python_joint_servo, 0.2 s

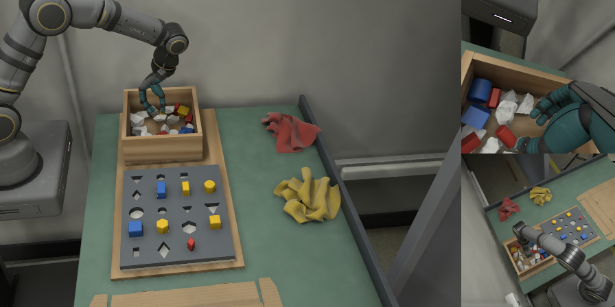R joints -31 33 -8 89 17 75 -128, 415 179 127, 19 -28 -94, -80 50 -31, 27, tips 12 19 105, 18 59 105, 4 59 105. Torso joints 506. Base. Camera 421 -851 897, 15 72 -67, 99 -16 5
arm.servo_j([-0.536, 0.571, -0.144, 1.553, 0.295, 1.316, -2.233])
arm.gripper.move(0.027)
arm.move_thumb(0.012, 0.019, 0.105)
arm.move_index(0.018, 0.059, 0.105)
arm.move_middle(0.004, 0.059, 0.105)
torso.move(0.506)
base.move(0.000, 0.000, 0.000)

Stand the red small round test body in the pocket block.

arm.servo_j([-0.528, 0.632, -0.115, 1.587, 0.303, 1.220, -2.300])
arm.move_thumb(0.012, 0.020, 0.105)
arm.move_index(0.018, 0.058, 0.106)
